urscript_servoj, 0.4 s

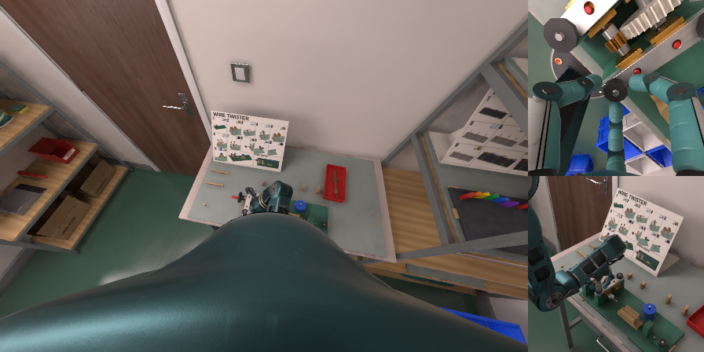R joints 8 -2 105 41 -113 81, 345 31 124, 0 0 -100, 24 -97 0, 37, tips 0 -27 152, 23 13 152, -23 13 152. Torso joints 841. Base. Camera 97 4 919, 50 3 -87, 7 -100 0
servoj([0.1358, -0.0428, 1.8278, 0.7106, -1.9725, 1.4202])
rq_move(191)
set_thumb([0.000, -0.027, 0.152])
set_index([0.023, 0.013, 0.152])
set_middle([-0.023, 0.013, 0.152])
set_torso([0.841])
set_base([0.000, 0.000, 0.0000])

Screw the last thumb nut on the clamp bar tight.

servoj([0.1353, -0.0410, 1.8260, 0.7095, -1.9745, 1.4230])
rq_move(211)
set_thumb([0.000, -0.018, 0.152])
set_index([0.016, 0.009, 0.152])
set_middle([-0.019, 0.011, 0.152])
set_base([0.000, 0.000, -0.0003])
